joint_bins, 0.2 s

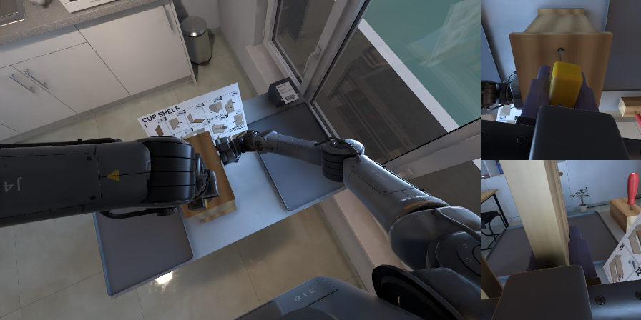R joints 42 20 -84 47 -8 62 37, 506 11 220, 3 100 1, 100 -3 0, 20. L joints 124 8 -121 126 -51 14 10, 329 33 426, 0 1 -100, 22 97 1, 26. Torso joints 657. Base. Camera 209 -21 963, 30 -13 -94, -40 -92 0

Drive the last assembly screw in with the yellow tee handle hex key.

128 128 128 128 128 128 128 0 134 125 121 129 139 130 47 0 128 128 128 128
